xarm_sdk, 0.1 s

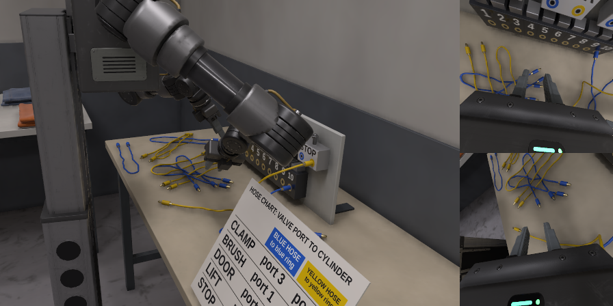R 309 22 156, -16 69 -71, 97 -1 -23, 30. L 371 221 197, 49 9 -86, 18 -98 0, 30. Base. Camera 34 -1163 687, 24 90 -37, 97 -25 3
right.set_servo_cartesian([308.9, 21.9, 156.2, -161.8, -42.0, 76.9])
right.set_gripper_position(234)
left.set_servo_cartesian([370.7, 221.3, 197.2, -179.9, -30.1, 10.6])
left.set_gripper_position(233)
base.move(0.0, 0.0, 0.0)

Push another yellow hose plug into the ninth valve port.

right.set_servo_cartesian([254.3, 60.4, 133.9, -164.8, -44.3, 95.5])
left.set_servo_cartesian([370.2, 221.3, 197.4, -179.9, -30.1, 10.6])
